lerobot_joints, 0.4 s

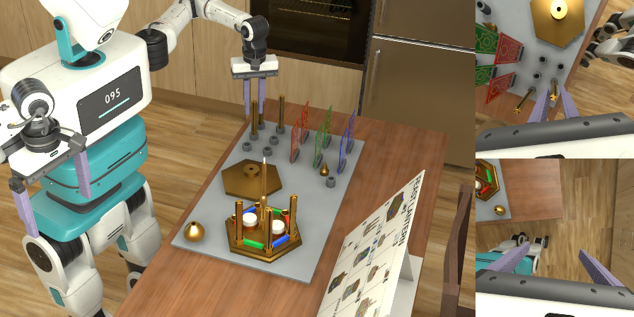R joints 119 71 -75 128 126 -115 66, 274 -291 1167, 0 0 -100, 0 -100 0, 128. L joints 90 112 -84 132 -86 95 -27, 237 456 995, -1 0 -100, -72 -69 1, 28. Torso joints 402. Base. Camera 1096 -835 1997, -46 65 -61, 82 57 -1
{"right_j1.pos": 118.7, "right_j2.pos": 71.0, "right_j3.pos": -75.4, "right_j4.pos": 127.8, "right_j5.pos": 125.7, "right_j6.pos": -115.2, "right_j7.pos": 66.3, "right_grip.pos": 100, "left_j1.pos": 89.6, "left_j2.pos": 112.4, "left_j3.pos": -83.7, "left_j4.pos": 131.5, "left_j5.pos": -85.8, "left_j6.pos": 94.8, "left_j7.pos": -27.0, "left_grip.pos": 22, "t1.pos": 401.6, "forward.pos": 0.0, "left.pos": 0.0, "turn_left.pos": 0.0}

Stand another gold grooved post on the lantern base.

{"right_j1.pos": 118.7, "right_j2.pos": 71.0, "right_j3.pos": -75.4, "right_j4.pos": 127.8, "right_j5.pos": 125.7, "right_j6.pos": -115.2, "right_j7.pos": 66.3, "right_grip.pos": 100, "left_j1.pos": 89.6, "left_j2.pos": 112.4, "left_j3.pos": -83.7, "left_j4.pos": 131.6, "left_j5.pos": -85.8, "left_j6.pos": 94.7, "left_j7.pos": -26.9, "left_grip.pos": 0, "t1.pos": 401.6, "forward.pos": 0.2, "left.pos": 0.0, "turn_left.pos": 0.0}
